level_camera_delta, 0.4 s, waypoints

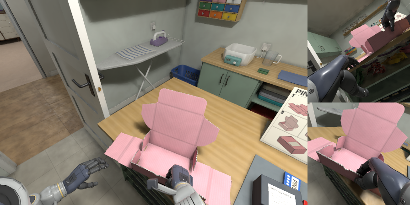R 55 586 226, -28 95 14, 35 -3 94, 0, tips 15 40 124, 21 53 125, 4 52 125, -13 51 121, -28 49 109. L -238 661 284, 55 71 44, -49 70 -52, 83, tips 15 2 124, 21 -96 126, 4 -96 125, -13 -96 122, -28 -97 106. Base. Head 14 40. Camera 1489, 0 65 76, 100 0 0

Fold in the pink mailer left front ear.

R500506500499501500500t503534482i498483491m501491496r502495499l501498499 L489533515512510494501t500500500i500500500m500500500r500500500l500500500 B500500500
